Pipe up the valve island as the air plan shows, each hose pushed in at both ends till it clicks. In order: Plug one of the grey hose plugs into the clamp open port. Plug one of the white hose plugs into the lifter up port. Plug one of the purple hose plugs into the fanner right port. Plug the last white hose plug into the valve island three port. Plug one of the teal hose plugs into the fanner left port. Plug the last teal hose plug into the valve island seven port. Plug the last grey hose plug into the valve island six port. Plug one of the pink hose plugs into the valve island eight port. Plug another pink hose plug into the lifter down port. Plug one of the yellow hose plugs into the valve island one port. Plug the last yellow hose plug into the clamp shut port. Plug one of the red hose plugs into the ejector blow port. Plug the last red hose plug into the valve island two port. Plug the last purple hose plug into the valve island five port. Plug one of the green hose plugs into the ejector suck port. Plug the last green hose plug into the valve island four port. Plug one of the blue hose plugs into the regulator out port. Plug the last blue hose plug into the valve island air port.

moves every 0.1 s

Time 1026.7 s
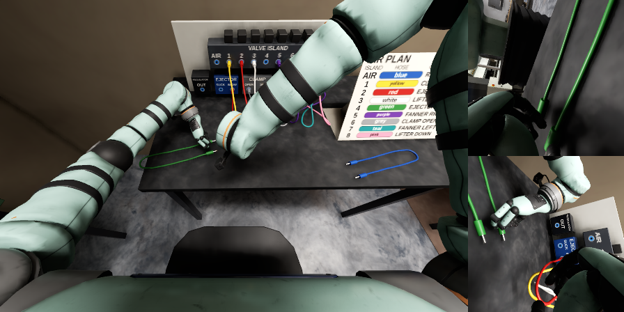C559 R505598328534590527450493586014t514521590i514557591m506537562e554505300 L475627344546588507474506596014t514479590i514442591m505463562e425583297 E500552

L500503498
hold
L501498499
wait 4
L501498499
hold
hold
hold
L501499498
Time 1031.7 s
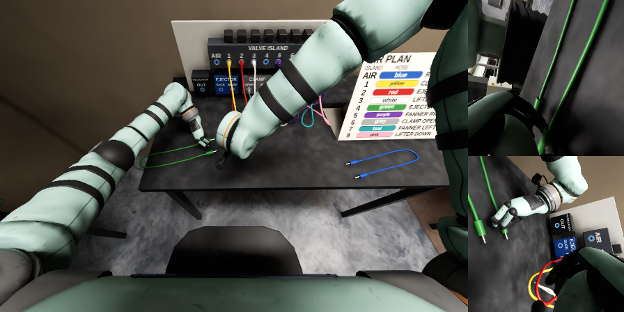C559 R505598328534590527450493586014t514521590i514557591m506537562e554505300 L475628345546588508472506596004t515473590i515452591m505462553e426583297 E500552

L495493508500491500500
L493496512500487500500
L491497514500486501500
R498500499 L490498515500487501500
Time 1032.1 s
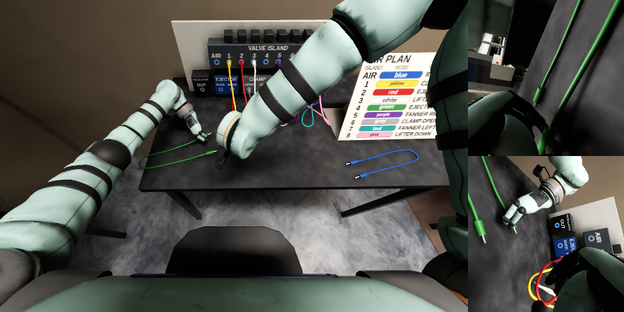C559 R505598328534590527450493586014t514521590i514557591m506537562e554505300 L471627351543589516454506589004t515473590i515452591m505462553e424582297 E500552

R492502500500502500500 L490498515501489500500
R485506501500504500500 L491498514501491500500t500492497
R478509501500504500500 L491498513500492500500
R474511502500505500500 L493498510500493500500
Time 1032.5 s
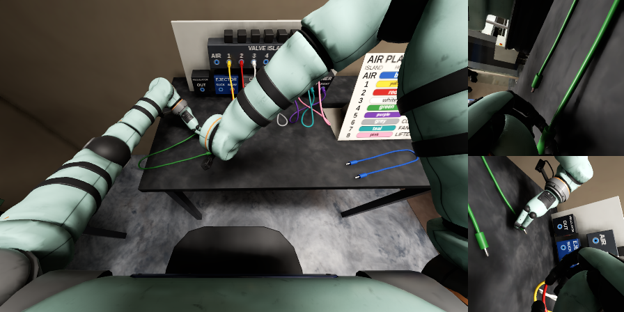C559 R497602329536590525455493589014t514521590i514557591m506537562e546508301 L467627358541589521443507582003t515473590i515452591m505462553e425580299 E500552

R473512502500506500500 L495498507501495500500t501493498
R473512501501505501500 L496498504501497500500
R473511501501505501500 L499497501
R475511502500505501500 L501497499500500501500
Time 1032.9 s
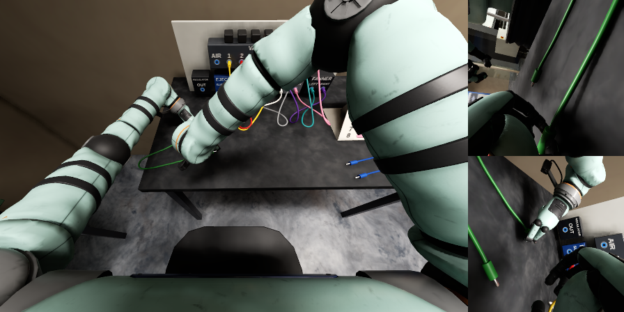C559 R485608330538590521463493593014t514521590i514557591m506537562e533516300 L465627360540588524440506579003t515473590i515452591m505462553e425579299 E500552

R478510502500504501500
R482508502501504500500e486522500
R486506500501503500500e492521502
R491504500e496515502
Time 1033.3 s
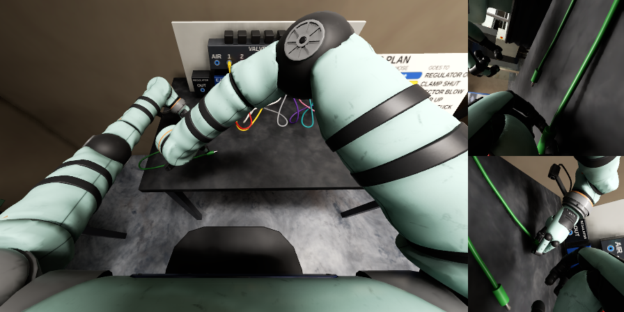C559 R477612331540590519469493595014t514521590i514557591m506537562e526525299 L466627360540589523440506580003t515473590i515452591m505462553e426579300 E500552

R496501500500501501500e499509502
hold
hold
hold
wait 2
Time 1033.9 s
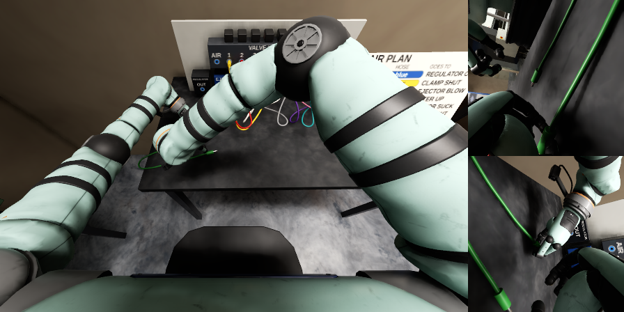C559 R476612331539590519469493595014t514521590i514557591m506537562e525526299 L466626360540589523440506580003t515473590i515452591m505462553e425579299 E500552

R502499499
L502498498
hold
R501498499
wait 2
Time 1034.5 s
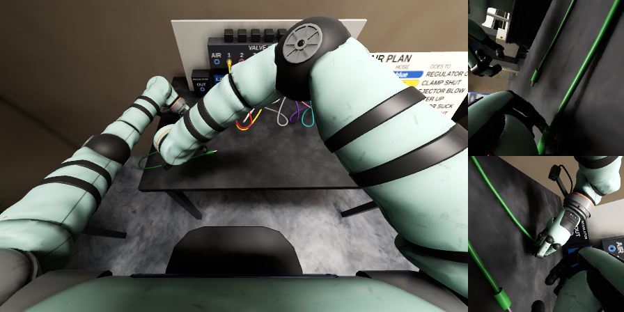C559 R477612331539590519469493595014t514521590i514557591m506537562e525526300 L466626360540589523440506580003t515473590i515452591m505462553e425579299 E500552

R502502500501499500500
R504507500
R504512500500498499500
R504516501
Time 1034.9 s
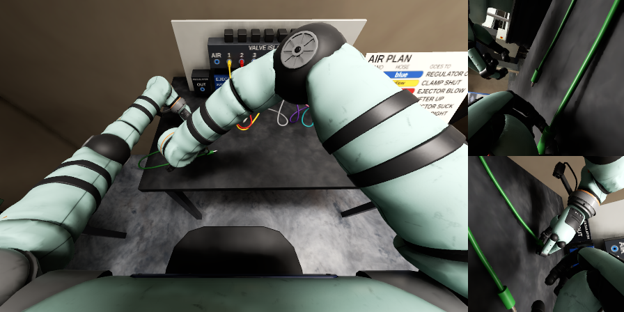C559 R477615331539590520467493594014t514521590i514557591m506537562e525529300 L466626360540589523440506580003t515473590i515452591m505462553e425579299 E500552

R504519500501498499500
R503519500501497499500
R502517500
R501514499e501517502
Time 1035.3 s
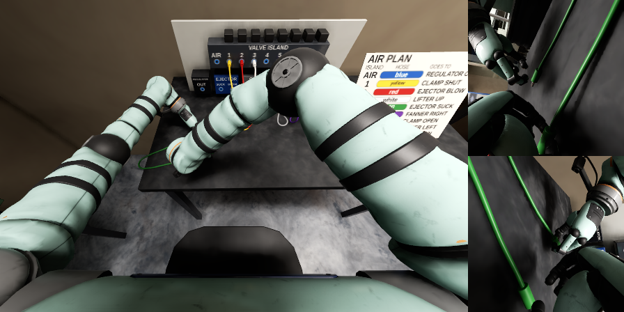C559 R478624332540589522465493593014t514521590i514557591m506537562e524535301 L466626360540589523440506580003t515473590i515452591m505462553e425579299 E500552

R501511499e504518503
R501508499e505516503
R501504499e504510502
hold
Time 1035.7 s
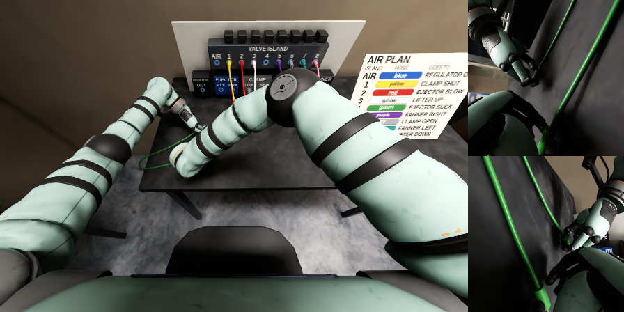C559 R478629332540589522465493593014t514521590i514557591m506537562e526542302 L466627360540589523440506580003t515473590i515452591m505462553e426579300 E500552

hold
hold
R501499499
R501500498
R501500498
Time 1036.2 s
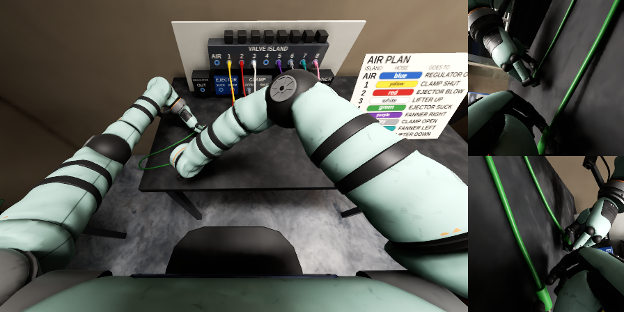C559 R478630332540589522465493593014t514521590i514557591m506537562e526542302 L466627360540589523440506580003t515473590i515452591m505462553e426579300 E500552

R501500499
hold
R501500499
R501500499
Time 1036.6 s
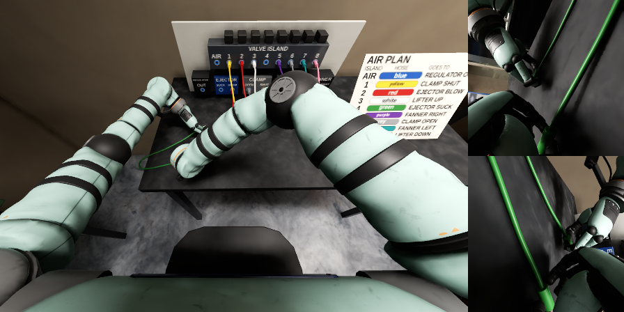C559 R478630332540589522465493593014t514521590i514557591m506537562e526543302 L466627360540589523440506580003t515473590i515452591m505462553e426579300 E500552

R501500499
R501500499
R501498499t500501500
hold
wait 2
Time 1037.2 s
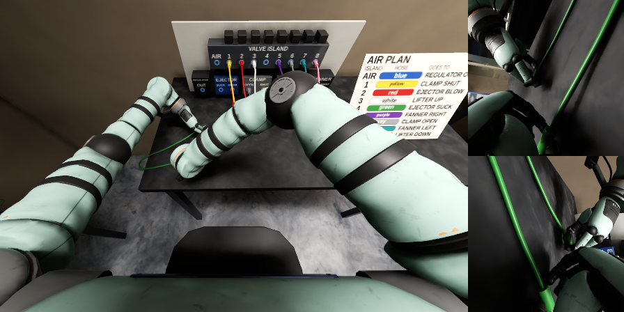C559 R478630332540589522465493593013t514521590i514557591m506537562e526543302 L466627360540589523440506580003t515473590i515452591m505462553e426579300 E500552

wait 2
Rt500502500i500498500
Rt501505500i501495500
hold
Ri500495500
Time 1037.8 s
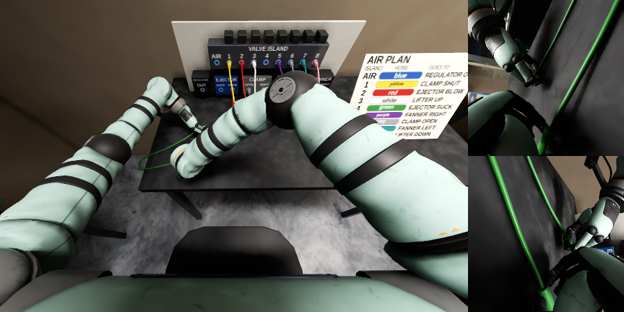C559 R478630332540589522465493593007t515525590i515553591m506537562e526543302 L466627360540589523440506580003t515473590i515452591m505462553e426579300 E500552

Ri500495500
Rt500501500i501495500
Rt500499500i500499500
Rt500503498i501496497m500500499
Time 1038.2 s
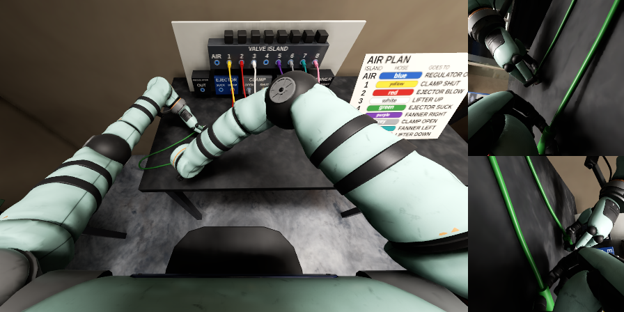C559 R478630332540589522465493593005t515526590i515550592m506537562e526543302 L466627360540589523440506580003t515473590i515452591m505462553e426579300 E500552

Rt501510495i502490494m500500497
Rt502515492i503486491
Rm500500497
Rt502516493i503486492m500500497
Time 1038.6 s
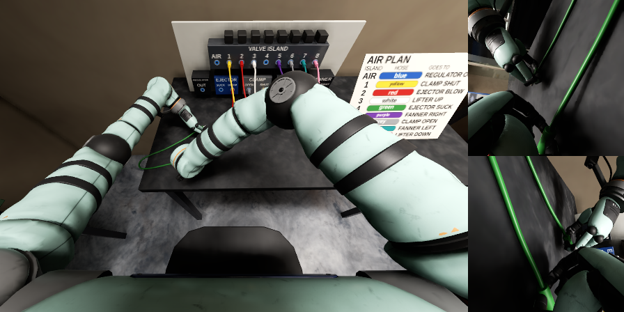C559 R478630332540589522465493593003t515527589i515549591m506537558e526543302 L466627360540589523440506580003t515473590i515452591m505462553e426579300 E500552

Rt501512495i502489494
Rt500508497i501492497m500500497
Rt500506497i501493497
Rm500500498
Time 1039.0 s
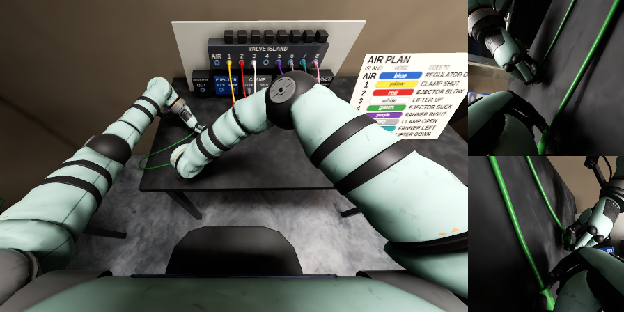C559 R478630332540589522465493593003t515527590i515549592m506537555e526543302 L466627360540589523440506580003t515473590i515452591m505462553e426579300 E500552

Rm500500498
hold
L500496498501500499500
Rm500501499 L499494498502500498500
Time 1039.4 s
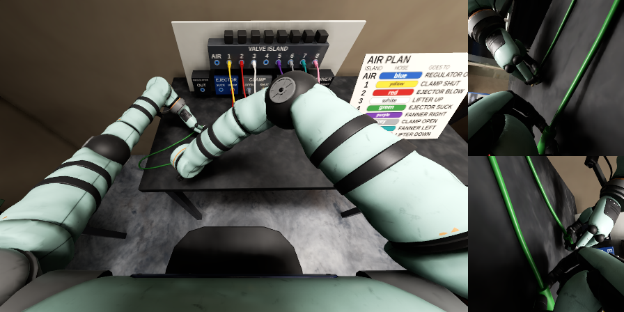C559 R478630332540589522465493593003t515527590i515549592m506537553e526543302 L465626360541588524440506580003t515473590i515452591m505462553e425579299 E500552

L499491497503499496500
R501498499 L497488496504499493500
R501498499500499500500 L496483495505499490500t501491496i502509496
R502497499 L496479494507499488500t501489495i502510494
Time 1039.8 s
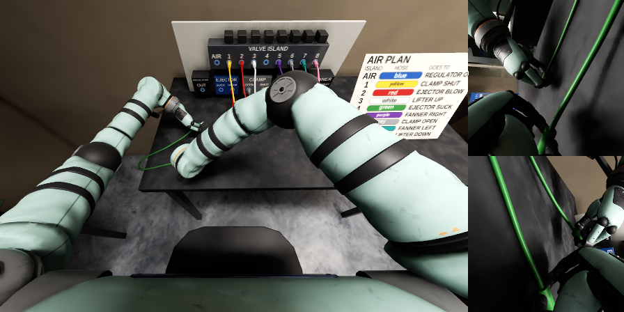C559 R478630332540589522464493593003t515527590i515549592m506538553e526543302 L464622359548582530439507579003t515473590i515452592m505462553e419582296 E500552

R502497499500499501500 L496476493508499487500t501487494i502512493
R502497499 L495474493507498487500t501486493i502513492
R502496499500498500500 L496473493507498487500t502485492i503514491
R503496499500497500500 L497472493508499487500t502484491i501515490
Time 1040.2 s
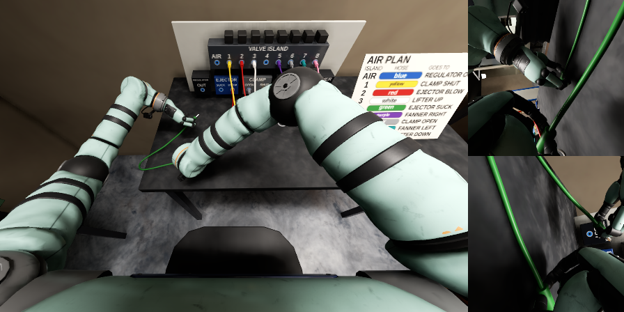C559 R479629332539589523461493592003t515527590i515549592m506538553e527542303 L462609357563565542439510578003t514472590i516452591m505462553e410587289 E500552

R504496500501496500500 L498471492508499487500i502515490
R504496501501495500500 L498469491508498486500
R505495502500495500500 L498468491507498486500
R506494502500496501500t501508497i501492496 L498468491507498487500
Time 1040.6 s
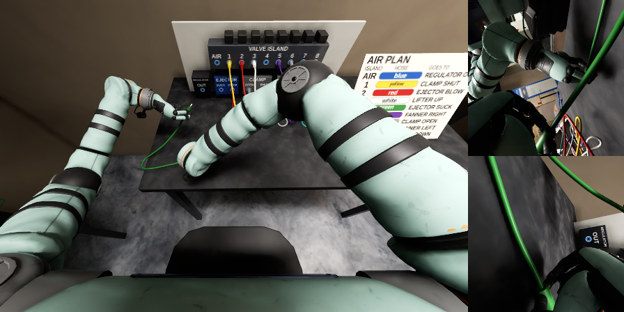C559 R481628333537589526455492589003t515527590i515549592m506538553e530540304 L461595354573546551438513578002t514472590i516452591m505462553e406591283 E500552

R507494503501496501500t502509496i502491495 L499468491508498487500
R508494503501495500500 L500467490508498487500
R509493503500494500500 L502467490508497489500
R510491504500492500500 L504467491507495491500
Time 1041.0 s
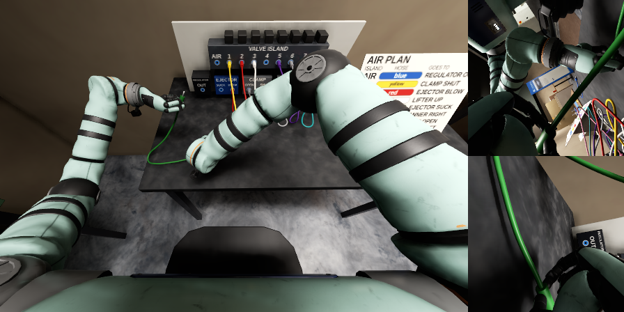C559 R484625335534589530447491585003t516527590i516548592m506538553e535537306 L461580350576527559437514576002t514472590i516452591m505462553e404595278 E500552

R512489505500491500500i501491495 L507466491507494492500
R513487506499492500500 L509467492508494492500
R515485507499492500500 L511468492508494493500
R516484507500492500500t501511496i502490495 L512469492507494493500t504485492
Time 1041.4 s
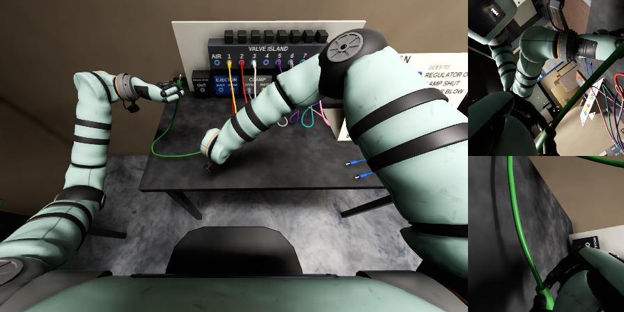C559 R489620339530589534437492577003t516527590i515548591m506538553e544532308 L465566347572511568431512571002t513472590i516452591m505462553e406598275 E500552

R515485506500493499500 L512472493506494494500
R513486506499494499500t500511495i502489494 L511476494505495495500
R510489505499495500500t501511494e513489499 L508481495505497496500
R507492503500497500500t501512494 L507487496503498497500
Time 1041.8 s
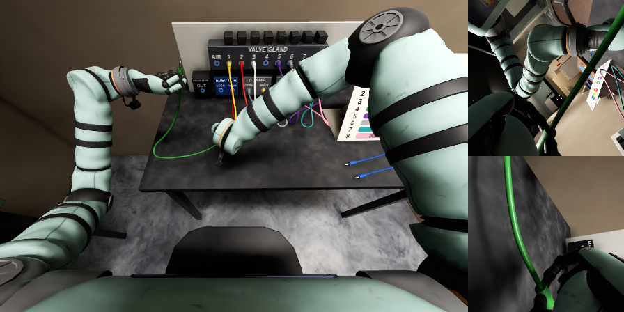C559 R493616342527589536430493571003t515528590i518548592m506538553e552526308 L468557346568502573427512567002t515472590i516452591m505462553e409601275 E500552

R504495501i500488493 L504493498502499498500t502488495i502512493
L502497499501500499500t502493497i501508496m500500499
R501498499t502512494i500488492 Lt502494497i501507496
hold
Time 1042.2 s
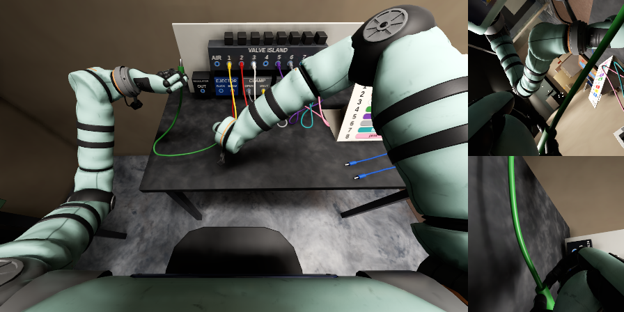C559 R494615343527589536430493571003t515528590i516548592m506538553e553526308 L469556346567500574427513567003t516473590i515452591m505462552e410601275 E500552

R501498499500499500500
Rt502513493
hold
hold
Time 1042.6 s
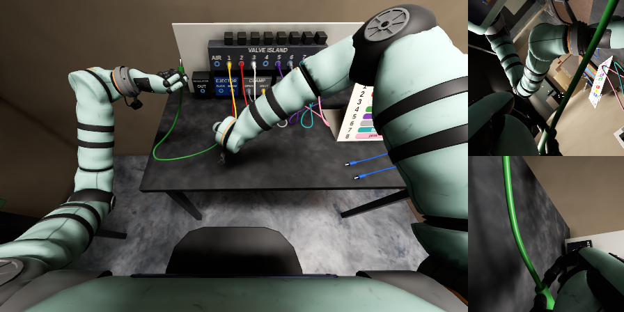C559 R494615343527589536429493570003t515528590i517548592m506538553e553526308 L469556346568500574427513567003t516473590i515452591m505462552e410601275 E500552

Rt502514493i501487492
hold
Ri502486491
Ri503487492
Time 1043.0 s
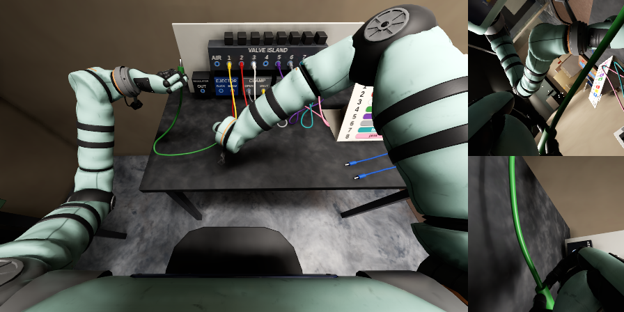C559 R494615343527589536429493570003t516527590i515548592m506538553e554526308 L469556346568500574427513567003t516473590i515452591m505462552e410601275 E500552

hold
hold
R503496500500499500500 L503495498500498500500
R506493502500497500500 L505492498501497500500
